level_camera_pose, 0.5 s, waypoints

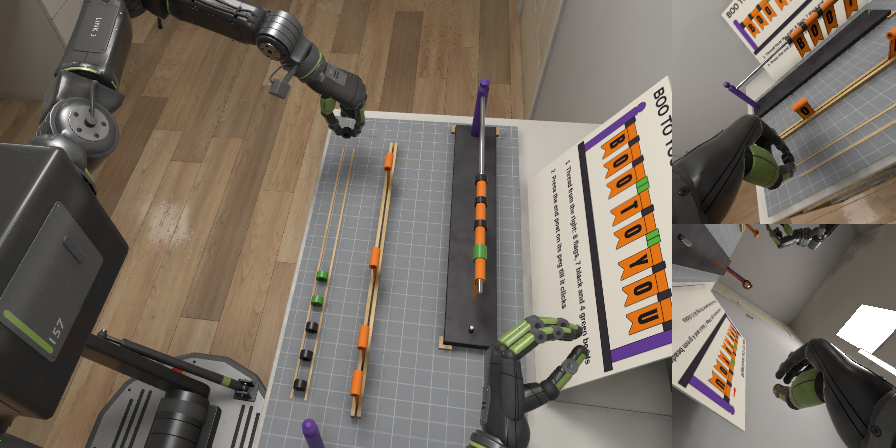R 220 606 257, 91 -12 40, -42 -27 87, 6, tips 15 36 124, 21 58 125, 4 58 125, -13 58 122, -28 60 109. L -36 759 771, 0 100 0, -99 0 16, 5, tips 15 -33 124, 16 -61 126, 7 -45 63, -10 -43 56, -21 -41 51. Base. Camera 844, -6 81 59, 100 7 0
R555651314591488540458473587006t500500500i500500500m500500500r500500500l500500500 L491690443500600500401500516005t500500500i500500500m500500500r500500500l500500500 B500500500

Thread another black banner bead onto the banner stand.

R555651314591488540458474587007t500501499i500499500 L496680425500600500401500517000t501489497i501512496 B501501500
